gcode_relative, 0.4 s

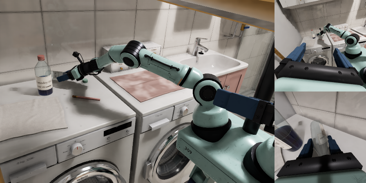R 320 -847 45, 62 -64 -45, -71 -70 0, 50. L 304 97 395, -6 -98 -20, -93 13 -33, 94. Camera 660 251 582, -55 -69 -48, -81 58 9

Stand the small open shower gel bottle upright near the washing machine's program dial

T1 G91 G1 X-2.5 Y2.9 Z1.0 A0.0 B0.0 C0.0 S41.8
